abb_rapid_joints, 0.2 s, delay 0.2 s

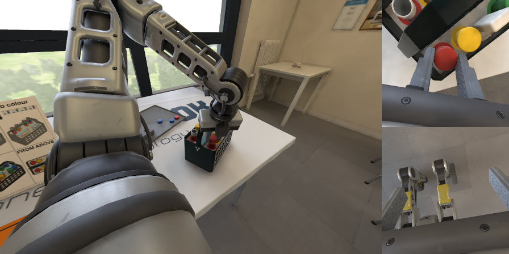R joints 107 49 -70 112 -65 115 -109, 351 -198 1047, 0 0 -100, 0 -100 0, 110. L joints -17 132 16 136 -81 67 122, 329 316 904, 14 28 -95, 90 -44 0, 29. Torso joints 302. Base. Head 58 36. Camera 86 74 1191, 43 69 -59, 85 -53 0
T_ROB_R: MoveAbsJ [107.3,48.9,-69.9,111.6,-65.1,115.4,-109.5], vmax, fine, tool0;
T_ROB_R: g_MoveTo 110.0;
T_ROB_L: MoveAbsJ [-16.8,132.0,15.6,135.8,-81.2,67.3,122.3], vmax, fine, tool0;
T_ROB_L: g_MoveTo 28.9;
Set_torso [301.9];
Set_base [0.0,0.0,0.0];
Set_head [58.0,35.9];

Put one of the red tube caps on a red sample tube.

T_ROB_L: g_MoveTo 43.9;
Set_head [57.9,35.9];
